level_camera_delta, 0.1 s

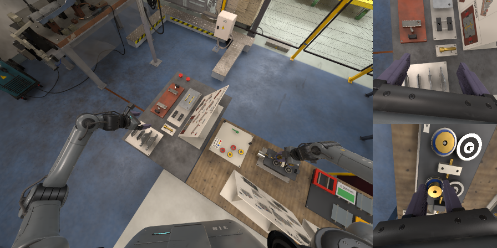R 612 834 91, 0 100 0, -19 0 -98, 34. L -256 680 290, 38 83 40, 69 3 -72, 94. Camera 930, 0 93 36, 100 0 0

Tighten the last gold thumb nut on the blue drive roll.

R500501500500447500500 L500500500
